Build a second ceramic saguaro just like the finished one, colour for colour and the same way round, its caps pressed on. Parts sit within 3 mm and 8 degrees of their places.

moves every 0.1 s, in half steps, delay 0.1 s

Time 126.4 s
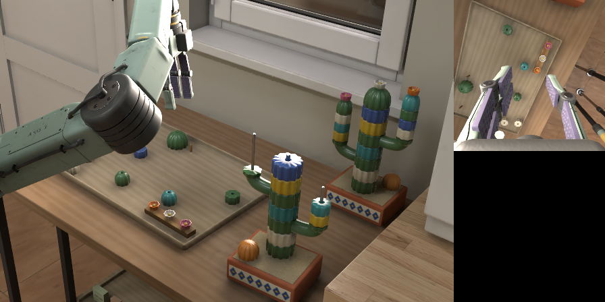C531 R474644548512599495466500406049e466612467

R421538569503498506500
R420538568502496504500
R420542568502496504500
R423542568503498506500
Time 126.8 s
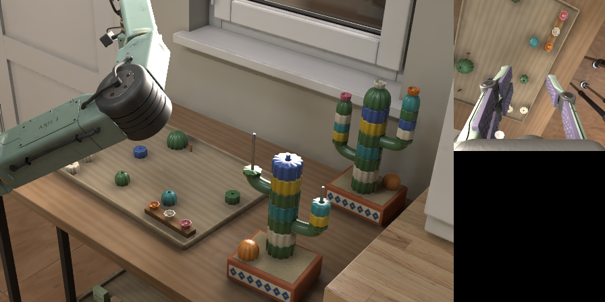C531 R457652563509600497468500405049e468613481

R425544565503498506500
R424548566503496506500
R425550565e504530579
R431552562502498504500e507546582
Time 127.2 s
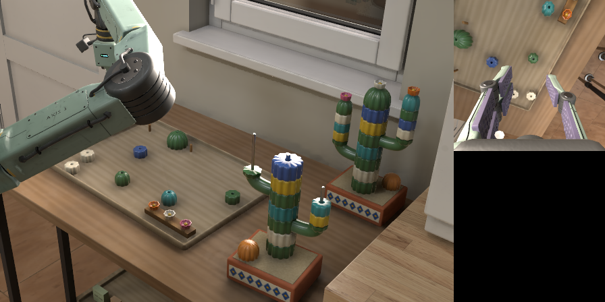C531 R441662577506600498470500405049e468616497

R430560563503498506500e500542581
R432566560503496506500e494532570
R435570554e491532567
R447578547502498504500e492536557
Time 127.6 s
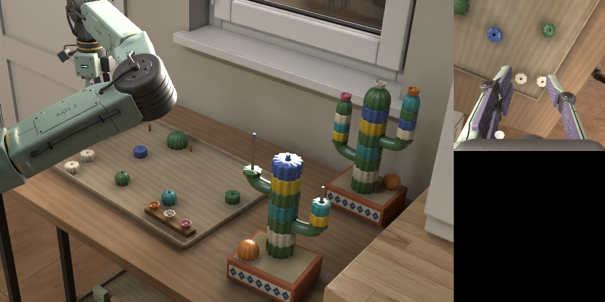C531 R426675590503600498472499404049e466623514

R457584539503498506500e494538546
R473576524e499540531
R486560512503498503500e504536517
R496534504e504520504
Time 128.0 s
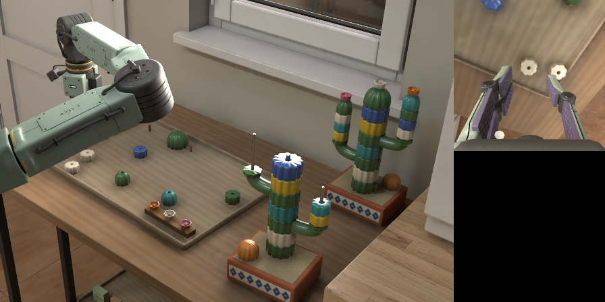C531 R417692597501600499473499404049e466632522

R500512500
R500502500
hold
hold
